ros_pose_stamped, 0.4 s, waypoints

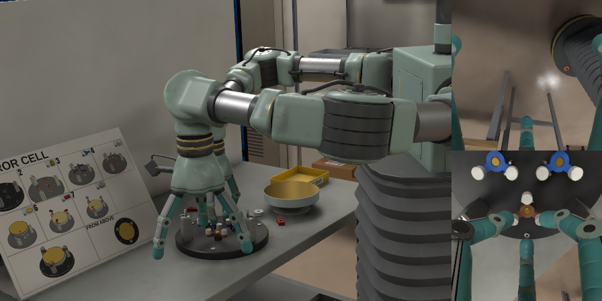R 518 -147 87, 0 0 -100, -74 67 0, 33, tips 0 -25 147, 21 12 147, -21 12 147. L 535 285 213, 0 0 -100, 0 -100 0, 142, tips 0 82 147, 71 -41 147, -71 -41 147. Base. Camera 491 1294 647, 0 -96 -27, -100 2 -6
right_pose: {position: {x: 0.5181, y: -0.1475, z: 0.0867}, orientation: {x: -0.407, y: 0.913, z: 0.001, w: 0.002}}
right_gripper: {position: 0.0334}
right_thumb: {thumb_x: 0.0000, thumb_y: -0.0249, thumb_z: 0.1466}
right_index: {index_x: 0.0211, index_y: 0.0123, index_z: 0.1466}
right_middle: {middle_x: -0.0214, middle_y: 0.0123, middle_z: 0.1468}
left_pose: {position: {x: 0.5352, y: 0.2849, z: 0.2130}, orientation: {x: 1.000, y: 0.000, z: -0.001, w: 0.001}}
left_gripper: {position: 0.1421}
left_thumb: {thumb_x: 0.0000, thumb_y: 0.0820, thumb_z: 0.1466}
left_index: {index_x: 0.0711, index_y: -0.0411, index_z: 0.1465}
left_middle: {middle_x: -0.0711, middle_y: -0.0410, middle_z: 0.1465}
base: {forward: 0.0000, left: 0.0000, turn_left: 0.000}

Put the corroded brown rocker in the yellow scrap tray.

right_pose: {position: {x: 0.5172, y: -0.1498, z: 0.0456}, orientation: {x: -0.403, y: 0.915, z: 0.001, w: 0.001}}
right_gripper: {position: 0.0330}
right_thumb: {thumb_x: 0.0000, thumb_y: -0.0245, thumb_z: 0.1464}
right_index: {index_x: 0.0215, index_y: 0.0124, index_z: 0.1467}
right_middle: {middle_x: -0.0215, middle_y: 0.0121, middle_z: 0.1469}
left_pose: {position: {x: 0.5351, y: 0.2848, z: 0.2130}, orientation: {x: 1.000, y: 0.000, z: -0.001, w: 0.000}}
base: {forward: -0.0002, left: -0.0001, turn_left: 0.000}
